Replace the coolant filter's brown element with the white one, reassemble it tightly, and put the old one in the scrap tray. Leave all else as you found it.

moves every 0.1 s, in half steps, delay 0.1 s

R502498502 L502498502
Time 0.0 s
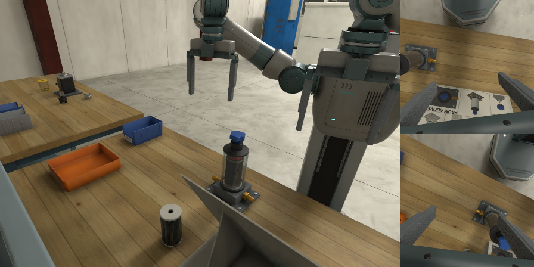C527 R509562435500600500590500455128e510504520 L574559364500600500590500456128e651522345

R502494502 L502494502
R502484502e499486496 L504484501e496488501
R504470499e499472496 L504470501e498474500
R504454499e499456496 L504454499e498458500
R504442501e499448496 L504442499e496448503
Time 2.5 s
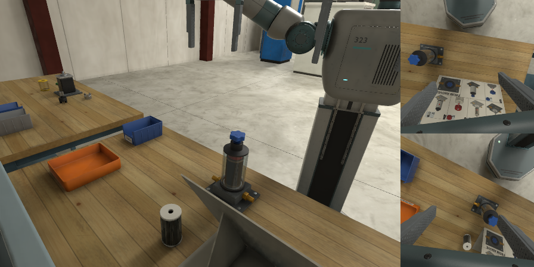C527 R509524435500600500590500456128e510467520 L574521364500600500590500456128e651484345

B500499500
B500490500
B500477500
B500464500
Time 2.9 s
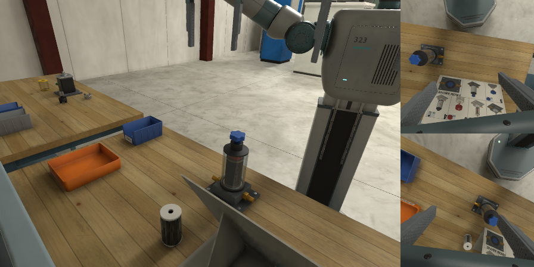C527 R506523436500600500590501456128e505467522 L571521365500600500590501456128e647484347

B500457500
B500456500
B500463500
B500476500
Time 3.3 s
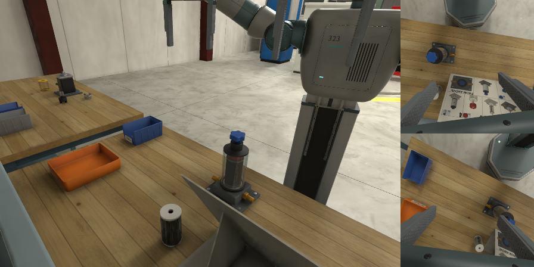C527 R487525446501600500590499455128e489467530 L552521375501600500590499455128e631484356

B500491500
hold
hold
hold
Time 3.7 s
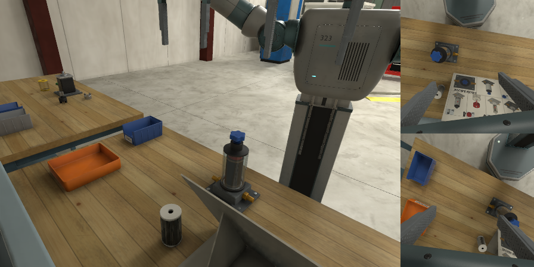C527 R488523445500600500590500456128e488466530 L553521374500600500590500456128e630484356

hold
hold
hold
hold
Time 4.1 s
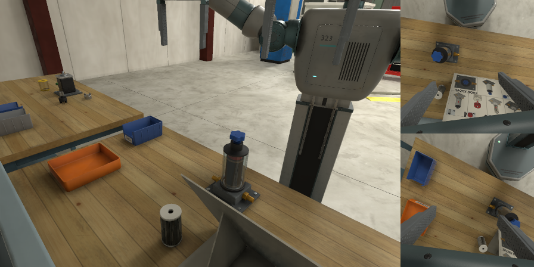C527 R486524447501600500590499455128e487467531 L551521375501600500590499455128e629484357

hold
hold
hold
hold
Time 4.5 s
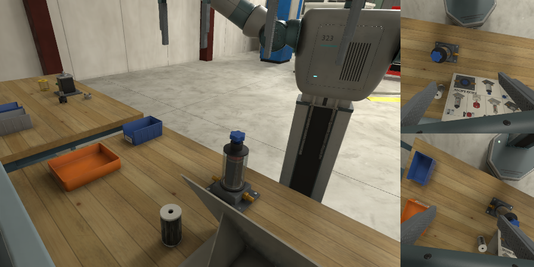C527 R487524446500600500590500456128e487467531 L552521375500600500590500456128e629484356

hold
hold
R504496501
R503498504
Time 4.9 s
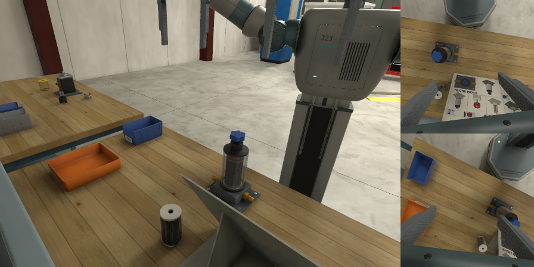C527 R487524446500600500590500455128e487466531 L552521375500600500590500456128e629484356

R499498508500502500500
R497498510
R496498513498504500500e501504510
R496498515498504500500e504504514
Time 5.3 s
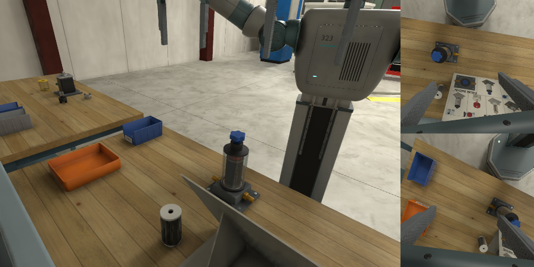C527 R486524448500600500589500454128e487468532 L552521375500600500590500456128e629484356

R495498519498506500500e502506516
R495498521498506498500e502510518
R493500523498506498500e501512520
R491502525498506498500e501516520
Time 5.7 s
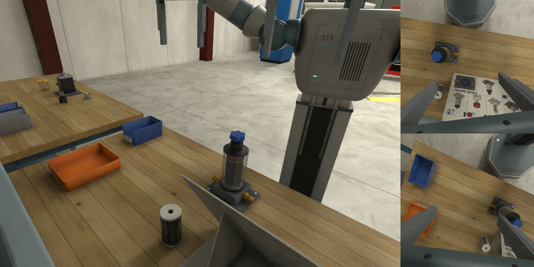C527 R484524451501600498587498451128e488469536 L552521375500600500590500456128e629484356

R489502526498508498500e501518522
R490504528498508498500e501520524
R490504530498508498500e501520524
R492506529498508498500e502524526
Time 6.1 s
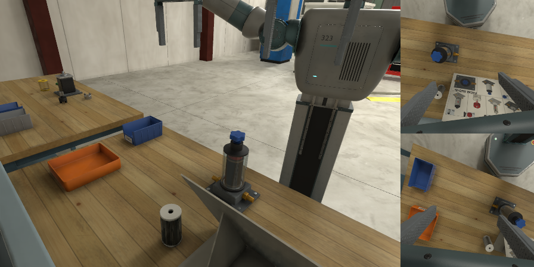C527 R482525455502600496585496448128e488473541 L552521375500600500590500456128e629484356

R492508529497508496500e502526526
R492510529497508496500e500530526
R492510529497508494500e500532526
R494512529497508494500e497534525
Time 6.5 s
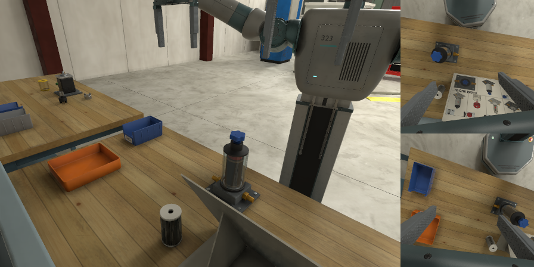C527 R480527460505600494582493444128e489478546 L552521375500600500590500456128e629484356

R496516527497508494500
R495516525497506494500
R497518523495506495500e497544519
R499520518495506495500e494546517
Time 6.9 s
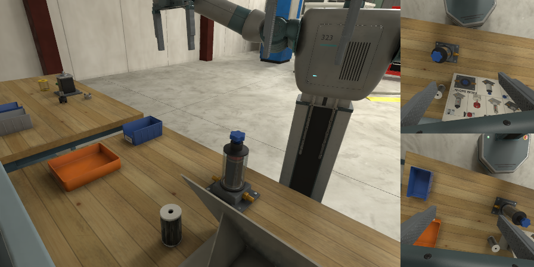C527 R479530464508599491579488440128e488485551 L552521375500600500590500456128e629484356

R500522516497504494500e492548513
R502522514497504494500e489548508
R504524512497502492500e488550504
R503522508497502492500e488552502
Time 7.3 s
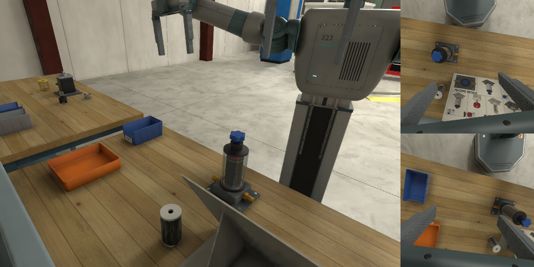C527 R478534467512599489577483439128e488493554 L552521375500600500590500456128e629484356

R505522503497500492500e485552496
R506522499497498494500e482552490
R509522495499498494500e482550488
R509520491499498494500e481546482
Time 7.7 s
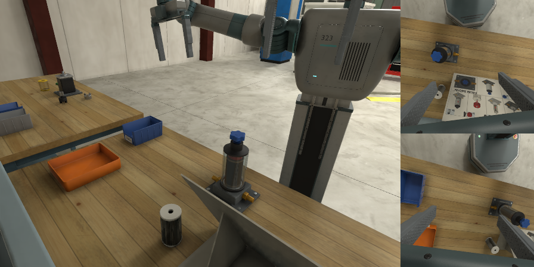C527 R479539466516598487577479439128e486501553 L552521375500600500590500456128e629484356

R510518488499496496500e481546480
R510516486499496496500e481542478
R510514484499494496500e480538474
R510512482500494498500e480534473
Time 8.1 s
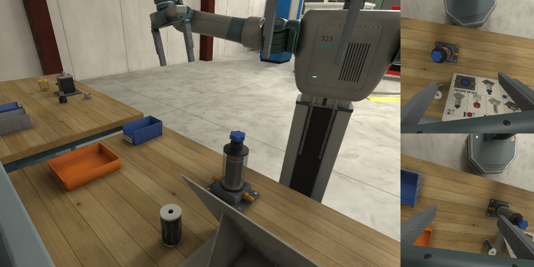C527 R480542464520597487577476441128e483508550 L552521375500600500590500456128e629484356

R511510480500492498500e480530471
R511506478500492500500e479526469
R511504476500492500500e479522467
R511502478500492502500
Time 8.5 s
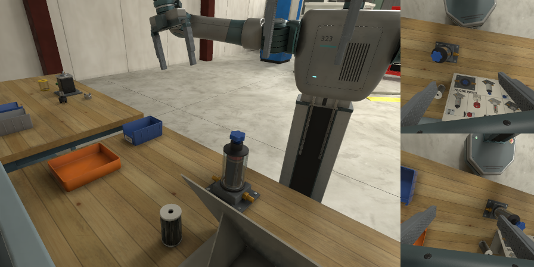C527 R481544460521597487580476445128e480513545 L552521375500600500590500456128e629484356

R511500478502492502500
R511496478503492504500
R509494477503494504500
R509492479503494506500
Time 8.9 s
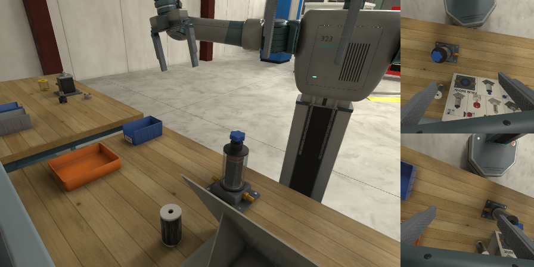C527 R482544456520597490583478448128e477514540 L552521375500600500590500456128e629484356

R507490481503494506500e485498466
R507488481503492506500e488490469 Le496498503
R506486483503492508500e490486471
R506484483503494508500e490484469 Le496500503
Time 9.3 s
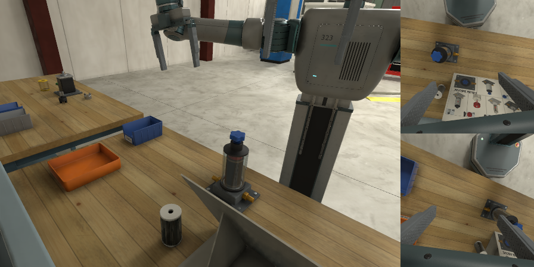C527 R483543453517598492585481451128e475514535 L552521375500600500590500456128e629483356

R506480483503494510500e491480467
R504480485503494510500e492480469
R502478488503496510500e494478473
R503480492503496510500e495480477
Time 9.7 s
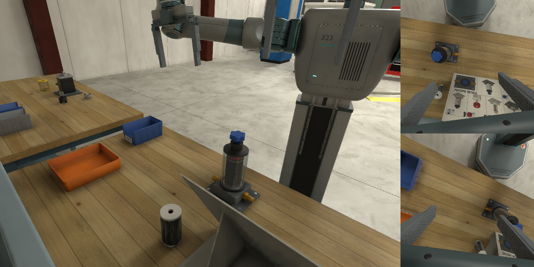C527 R483540450512599494588486454128e473511530 L552521375500600500590500456128e629483356

R501482494503498508500e495480478
R501482494503498508500e497478480
R501482494503498508500e498478482
R501482496503498508500e498480484
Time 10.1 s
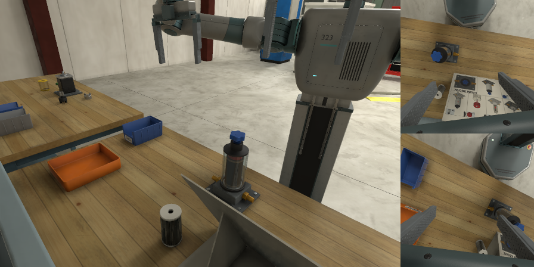C527 R483537449508600497589492455128e473507527 L552521375500600500590500456128e629484356

R500482498503498508500e498480486
R500484498503498508500e498482488
R500486500e501484490
R502486500503500506500e501484490
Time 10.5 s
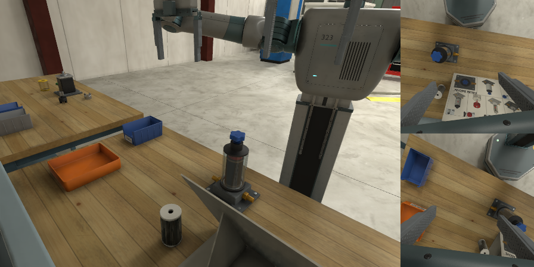C527 R482535448504600499589496456128e473504525 L552521375500600500590500456128e629483356

R502486500503500506500
R502486500
R502490502501500504500
R502492502
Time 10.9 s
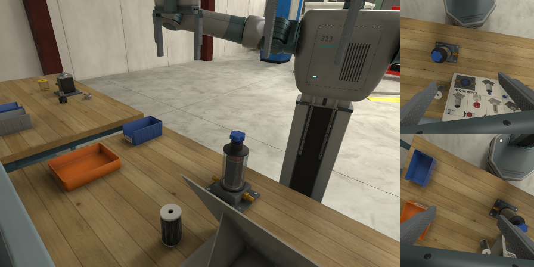C527 R482533448501600500590499455128e473502524 L552521375500600500590500456128e629484357

R502494502500500502500
hold
hold
hold
hold
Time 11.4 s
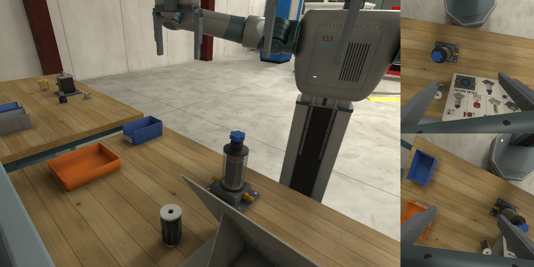C527 R482532448500600500590500455128e473502524 L552521375500600500590500456128e629484357

hold
R504496501
R506496503
hold
R506496501
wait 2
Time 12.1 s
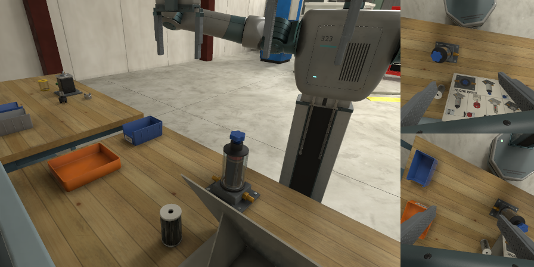C527 R483532448500600500590500455128e473502524 L552521375500600500590500456128e629484357

L490526516500514500460e491500505
L476556534500528500460e483496510
L461588550500542500460e474494518
L451604557500550500474e463506521
